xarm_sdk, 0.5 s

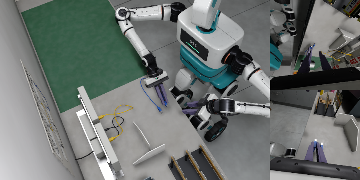R 387 55 51, 12 68 -72, 99 -17 1, 12. L 378 219 198, 21 -64 -74, 95 32 0, 36. Base. Camera 933 684 1522, -27 -46 -85, -79 60 -8
right.set_servo_cartesian([387.0, 54.7, 51.2, 179.3, -43.6, 80.6])
right.set_gripper_position(78)
left.set_servo_cartesian([378.5, 219.3, 198.4, -179.8, 42.2, 108.9])
left.set_gripper_position(237)
base.move(0.0, 0.0, 0.0)

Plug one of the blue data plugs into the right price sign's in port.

right.set_servo_cartesian([406.0, 63.7, 166.8, 175.6, -46.1, 69.0])
right.set_gripper_position(0)
left.set_servo_cartesian([378.6, 219.6, 198.3, -179.8, 42.2, 108.9])
base.move(0.2, 0.0, 0.0)
